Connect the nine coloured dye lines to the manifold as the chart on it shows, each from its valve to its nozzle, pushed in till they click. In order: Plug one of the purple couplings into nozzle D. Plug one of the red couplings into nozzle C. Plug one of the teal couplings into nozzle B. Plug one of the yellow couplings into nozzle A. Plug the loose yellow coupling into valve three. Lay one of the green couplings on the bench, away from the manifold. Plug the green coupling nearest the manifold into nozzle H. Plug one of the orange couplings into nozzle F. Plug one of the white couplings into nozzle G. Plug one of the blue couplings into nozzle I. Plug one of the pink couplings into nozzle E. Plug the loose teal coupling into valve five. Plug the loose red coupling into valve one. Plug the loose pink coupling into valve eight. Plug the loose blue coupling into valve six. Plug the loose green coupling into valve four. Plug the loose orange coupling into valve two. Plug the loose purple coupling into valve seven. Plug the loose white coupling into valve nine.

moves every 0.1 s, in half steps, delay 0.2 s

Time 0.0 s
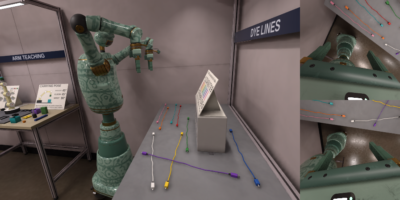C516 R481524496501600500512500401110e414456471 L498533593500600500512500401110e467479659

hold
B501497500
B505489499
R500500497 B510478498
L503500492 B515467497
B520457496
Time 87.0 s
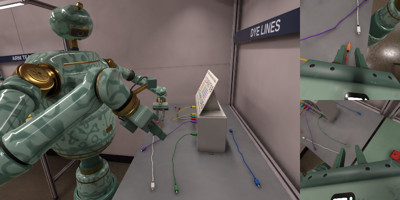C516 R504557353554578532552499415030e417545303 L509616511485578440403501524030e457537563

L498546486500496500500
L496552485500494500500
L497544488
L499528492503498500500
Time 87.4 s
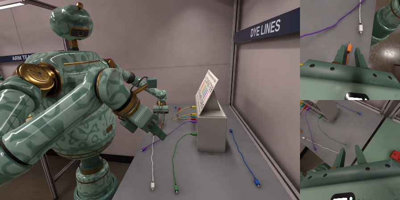C516 R504557354554578532552499415030e417545303 L509624509487578439402500522030e456544560

L500514497
L498504499
hold
hold
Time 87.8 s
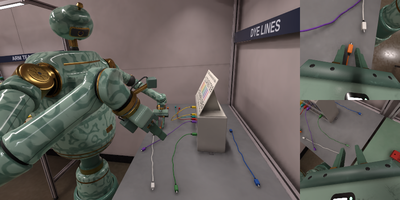C516 R504557353554578532552499415030e417545303 L509628508487579440402500521030e456547559

L500498500500500500470
hold
hold
hold
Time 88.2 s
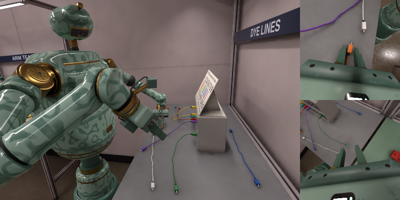C516 R504557353554578532552499415030e417545303 L509628508487579440402500521013e456547559

L500496500
L501482506
L503468512
L502462517
L502466514
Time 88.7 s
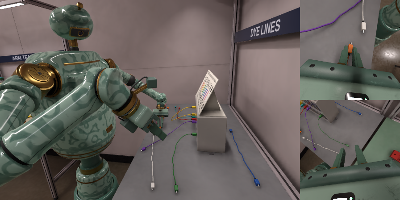C516 R504557354554578532552499415030e417545303 L509626508487579440402500521013e456544560

L501480508
L500492503
L500498500
hold
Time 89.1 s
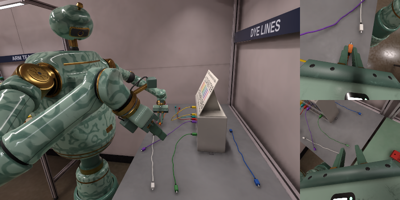C516 R504557353554578532552499415030e417545303 L509620511487579440402500521013e456540562

L500498500500498500500
L501498496500490500500
L503496490500480500500
L503494482500472500500
L506492479498466499500
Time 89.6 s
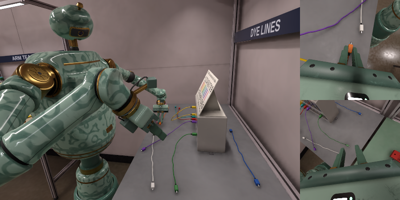C516 R504557354554578532552499415030e417545303 L510620510491579439401499514013e456539563

L505492476498462499500
L507492478500462500500
L518492476500462500500
L529492474500462500500
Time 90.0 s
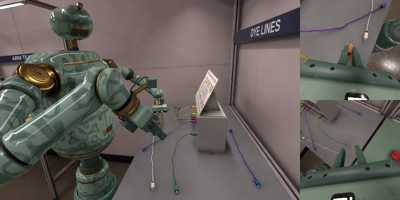C516 R504557354554578532552499415030e417545303 L511619506505579439400500491013e454533565

L544490471500460500500
L553492469501460498500
L556492469501462498500
L557492467500462500500
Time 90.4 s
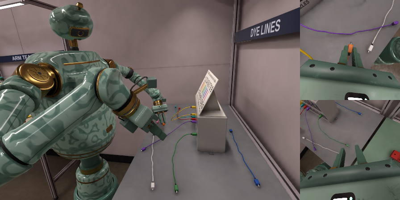C516 R504557354554578532552499415030e417545303 L518617500522579443407499464013e455534564

L557490467500460500500
L557492470501460498500
L554492471501460498500
L549492471500460500500
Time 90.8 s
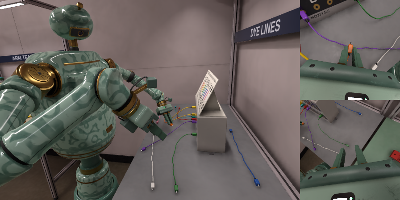C516 R504557354554578532552499415030e417545303 L530615493537579451420499439013e458543560

L542490474500460500500
L538490476501460498500
L534492478501460498500
L534494478501460498500
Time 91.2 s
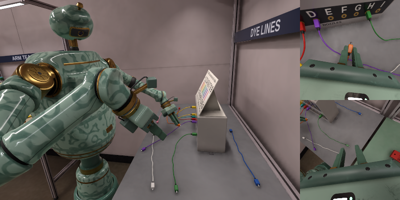C516 R504557353554578532552499415030e417545303 L540614487549579463440499420013e461554554

L544500478500462500500
L554510478500464500500
L552516484500472500500
L540516490500480500500
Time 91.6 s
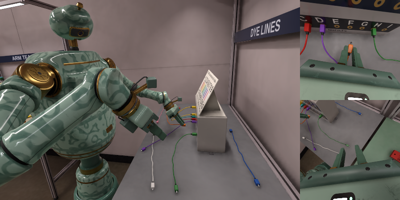C516 R504557353554578532552499415030e417545303 L550614482558579480468499405013e465566542

L521510496
L506504499
hold
hold
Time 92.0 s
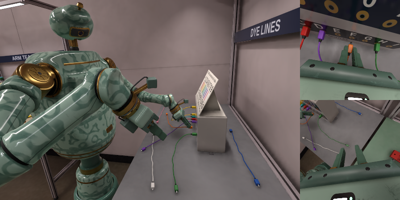C516 R504557353554578532552499415030e417545303 L556616481559579485476499403013e468570536

L500500500
L503500500
L508500499
L511500498
L511498496
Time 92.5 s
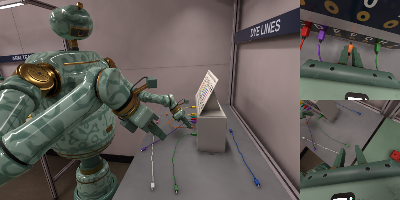C516 R504557353554578532552499415030e417545303 L557616481559579485476499403013e468570535

L510498497
L511498498
L511500498
L511500498
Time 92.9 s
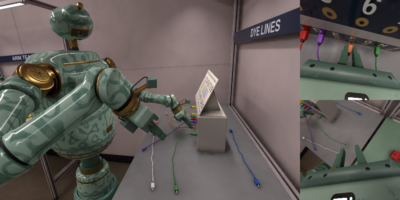C516 R504557353554578532552499415030e417545303 L559616480559579485476499403013e470570534

L512500497
L515500496
L518500496
L521500496
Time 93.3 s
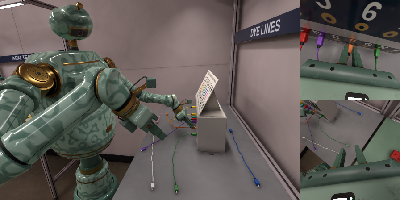C516 R503557354554578532552499415030e417545303 L560616480559580485476499403013e471570532

L520500497
L502500501
hold
hold
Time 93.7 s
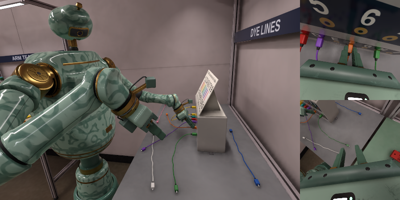C516 R503557354554578532552499415030e417545303 L561616479559580485476499403013e472570532

L503500500500500500500
hold
hold
L500500500
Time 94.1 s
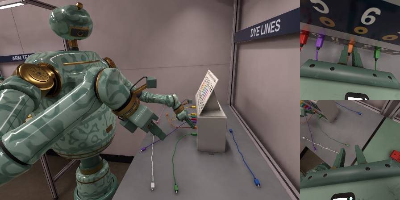C516 R504557353554578532552499415030e417545303 L561616479559580485476499403013e472570532

hold
hold
hold
L500500500500500500517
hold
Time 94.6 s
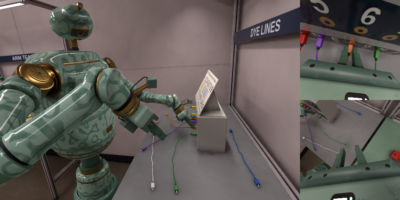C516 R504557353554578532552499415030e417545303 L561616479559579485476499403013e471570532

hold
L500500500
L497496500
L486476502501500498500
L470456497501502498500
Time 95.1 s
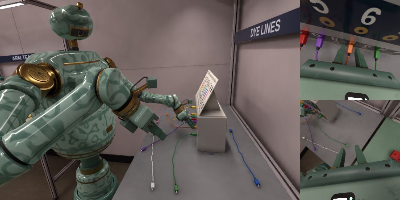C516 R504557353554578532552499415030e417545303 L561616479559579485476499403030e471570532

L452458467500516500500
L440476433500528500500
L435496409500536500500
L437504401500540500500
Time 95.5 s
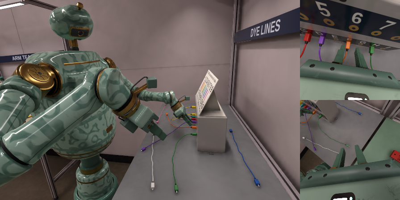C516 R504557354554578532552499415030e417545303 L552609473558579480467500406030e469569535

L438508399500540500500
L437508401500540500500
L437508401499540502500
L437508403499540502500
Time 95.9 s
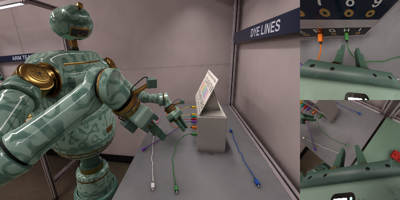C516 R504557354554578532552499415030e417545303 L539610452550579464441501419030e469572530

L436508402500540500500
L436506402500540500500
L436508402500540500500
L437508403500538500500
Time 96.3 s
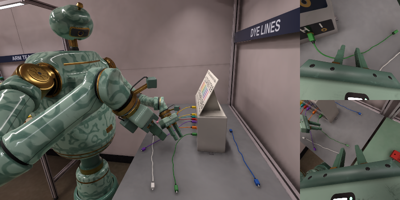C516 R504557353554578532552499415030e417545303 L526612431538579452421501439030e472576522

L436508405499538502500
L435506407499540502500
L435508407500540500500
L435506407500540500500
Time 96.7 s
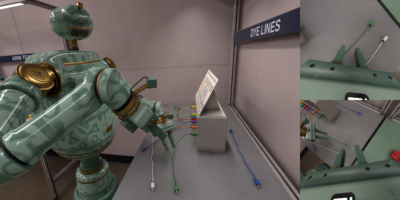C516 R504557353554578532552499415030e417545303 L513614411522579443407500464030e475578510

L435506404500540500500
L438508409500538500500
L449506427500530500500
L461502448499522502500
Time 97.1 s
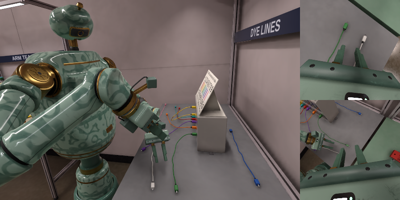C516 R504557353554578532552499415030e417545303 L501615394508579439401501488030e478579495

L479500474499512502500
hold
hold
hold
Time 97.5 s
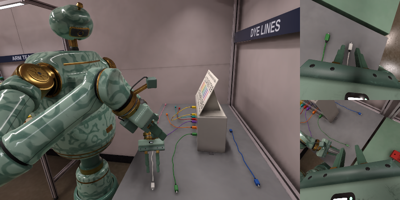C516 R504557353554578532552499415030e417545303 L494616384499579439400501502030e479578489

L499514494
L497528490
L494542485
L495548484
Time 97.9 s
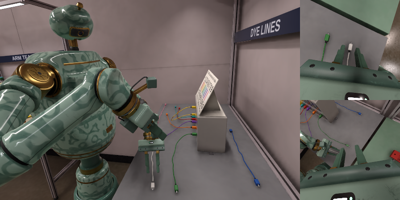C516 R504557353554578532552499415030e417545303 L494618383499579439400500502030e478579487

L494542485
L496528492498498499500
L498512496
hold
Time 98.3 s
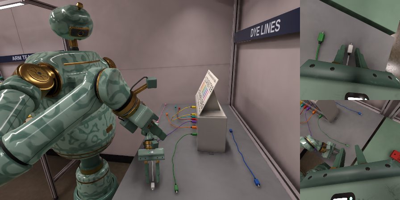C516 R504557353554578532552499415030e417545303 L493627380499579439400500502030e475580484

hold
hold
L498492513
L496484525
L497488520
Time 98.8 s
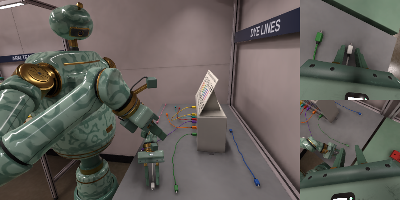C516 R504557353554578532552499415030e417545303 L493627381500579438400501501030e475581485

hold
L498498499
hold
L500498500500500500470
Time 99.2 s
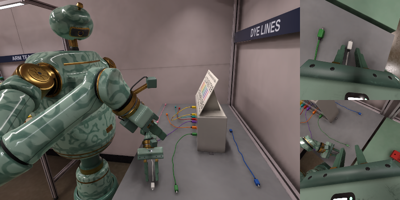C516 R504557353554578532552499415030e417545303 L493626383500579438400501501030e475581488

hold
hold
hold
L499496502
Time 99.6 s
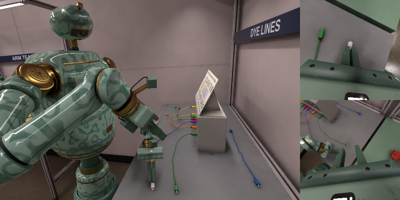C516 R504557353554578532552499415030e417545303 L493626383500579438400501501000e475581488

L500474510500498500500
L506450519500494500500
L517450518500482500500
L529464512502468501500
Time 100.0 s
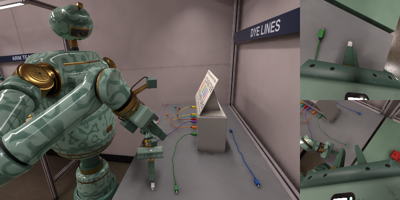C516 R504557353554578532552499415030e417545303 L493621385501579438400501499000e476580490

L535478506502460501500
L535482504500460500500
L535484504498460499500
L535486504500460500500
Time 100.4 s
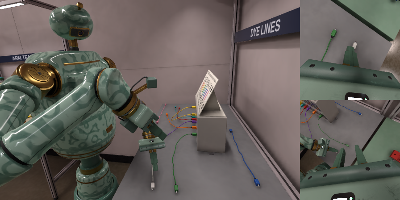C516 R504557353554578532552499415030e417545303 L500615387516579441403500474000e474581490

L535484504500460500500
L535484504501460498500
L534484505501460498500
L534484508501458498500
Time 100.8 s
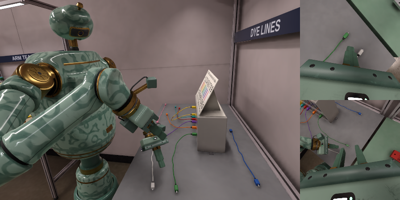C516 R504557353554578532552499415030e417545303 L506612388530579446413500451000e470583485

L532486514500460500500
L532488521500460500500
L531490528501460498500
L529490534501460498500
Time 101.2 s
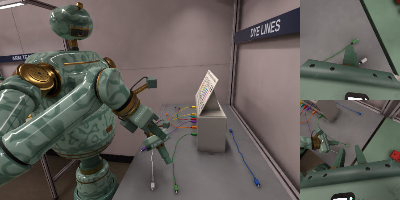C516 R504557353554578532552499415030e417545303 L514609390544579458431500427000e466585479

L528490539501460498500
L529490542501460498500
L527492540500460500500
L529492542500460500500
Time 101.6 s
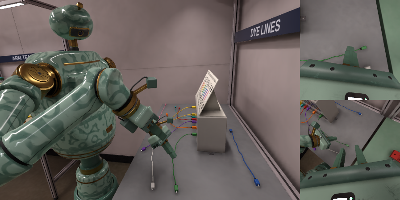C516 R504557353554578532552499415030e417545303 L520607397555579473455500411000e462586475

L527492540501460498500
L527490540501458498500e492496477
L527490540501458498500e502494481
L528490546501462498500e505494486
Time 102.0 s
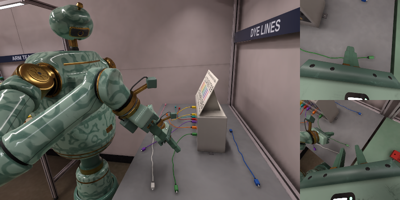C516 R504557353554578532552499415030e417545303 L526606406560579490483500401000e459586471

L530494567501466498500e501502506
L530496590500472500500e498508526
L529500604500482500500e497514548
L527502610500490500500e498514563
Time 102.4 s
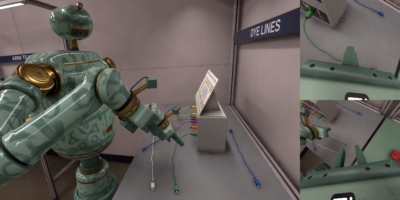C516 R504557353554578532552499415030e417545303 L533604421561579507512500401000e459586472

L528506613501494498500e499514574
L527508610501500498500e502510584
L522514604500514500500e503504607
L518516596500530500500
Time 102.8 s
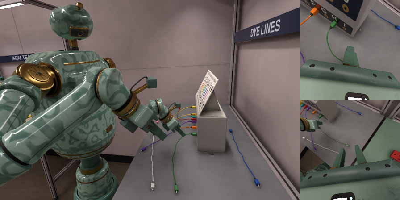C516 R504557353554578532552499415030e417545303 L538605441561579510517500401000e459589487

L516518589500538500500
L515522584500538500500
L528528573500538500500
L541530558500532500500
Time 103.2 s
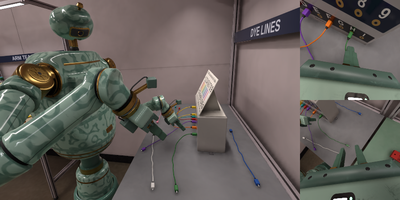C516 R504557354554578532552499415030e417545303 L543610463562579495492500400000e459585514

L546526532500520500500
L540520507
L524512495
hold
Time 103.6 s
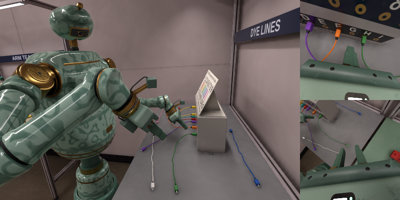C516 R504557354554578532552499415030e417545303 L550615471560579486477501403000e463580524

hold
hold
L480492483499508502530
L459484462499518502500
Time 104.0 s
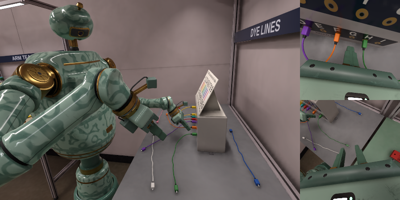C516 R504557354554578532552499415030e417545303 L552616470560579486477501403000e463580524

L437476443500528500500
L426472432500532500500
L419468427500534500500
L421472426500536500500
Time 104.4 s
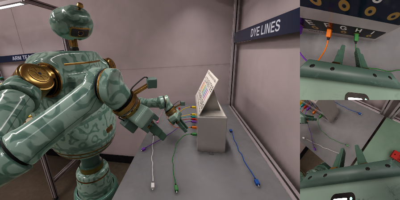C516 R504557353554578532552499415030e417545303 L543612461557579477463500407030e461580525

L427480423499538502500
L435490417499538502500
L449504412499538502500
L460516410500538500500
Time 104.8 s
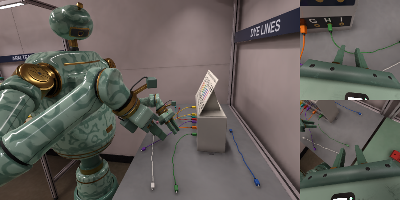C516 R504557354554578532552499415030e417545303 L526607444548579462438500422030e460581523

L466522412500538500500
L466522412499538502500
L465522414499538502500
L465520414500538500500
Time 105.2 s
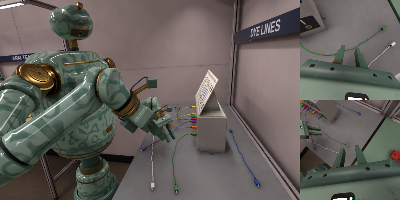C516 R504557353554578532552499415030e417545303 L519610427538579451421500439030e464583515

L462516414500538500500
L455512414499538502500
L448506416499538502500
L444500418499538502500
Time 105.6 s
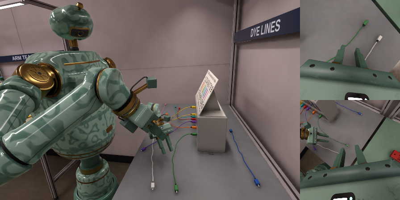C516 R504557353554578532552499415030e417545303 L511615409523579443407500463030e469583504

L443498420500538500500
L443498425500536500500
L451498439500530500500
L466498455499522502500
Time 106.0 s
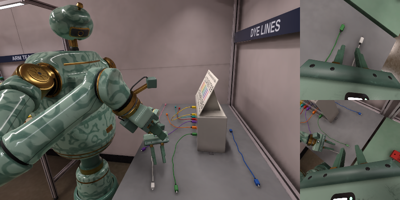C516 R504557353554578532552499415030e417545303 L498615390504579439400500493030e473582492

L482498477
L493498492500504500500
hold
hold
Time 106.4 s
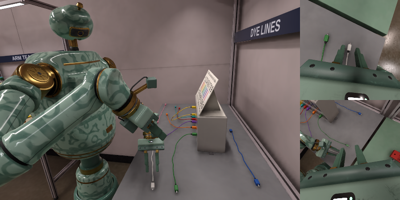C516 R504557353554578532552499415030e417545303 L493615384498579439400499503030e474581486

L500516497
L500532490
L499548484498498499500
L498554483
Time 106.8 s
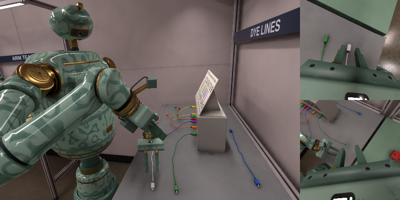C516 R504557353554578532552499415030e417545303 L493617383498579439400500503030e473582485

L498546486
L499530492
L500516497
hold
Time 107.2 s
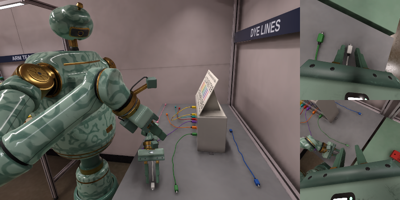C516 R504557353554578532552499415030e417545303 L493627379499579438400500502030e470583482

hold
hold
L500500500500500500470
hold
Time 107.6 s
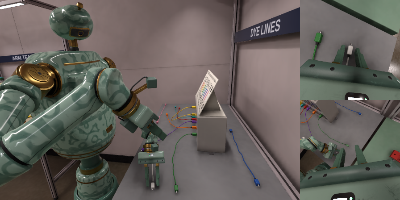C516 R504557353554578532552499415030e417545303 L493628379499579438400500502028e470583482

L500498500
hold
L501486508500496500500
L503464520500488500500
